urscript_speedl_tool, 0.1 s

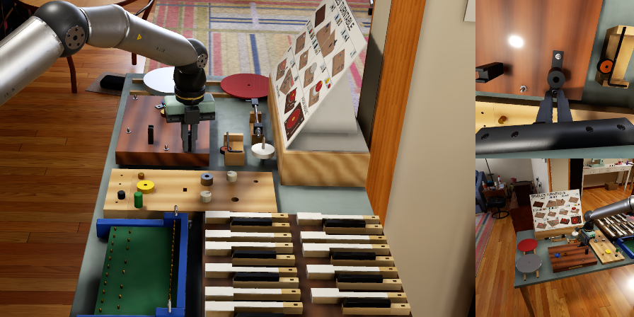R -74 847 1472, 0 100 0, 98 0 22, 7. Base. Camera 1673, 2 51 86, 100 -5 0

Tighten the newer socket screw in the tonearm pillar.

speedl(in_tool([0.001, -0.017, 0.000, 0.00, 0.00, 2.13]), a=5)
rq_move(255)
set_base([0.000, 0.000, 0.00])
